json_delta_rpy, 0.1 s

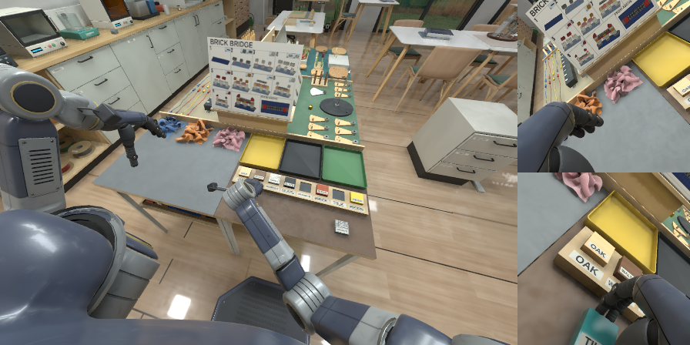R 446 156 30, 0 0 -100, 100 1 0, 43, tips 15 17 124, 24 75 126, 6 76 125, -10 41 58, -21 40 52. L 367 410 318, 0 0 -100, -100 0 0, 96, tips 15 12 123, 21 -106 124, 4 -106 125, -13 -107 122, -28 -104 102. Base. Head 15 51. Camera 106 23 649, 60 16 -78, 26 -97 0

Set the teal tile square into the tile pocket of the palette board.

{"right": {"position": {"x": 0.0, "y": -1.7, "z": 17.7}, "grip": 0.30, "thumb": {"thumb_x": -0.1, "thumb_y": -2.7, "thumb_z": 0.2}, "index": {"index_x": -0.4, "index_y": 1.6, "index_z": 0.2}, "little": {"little_x": -0.5, "little_y": 1.2, "little_z": -1.0}}}
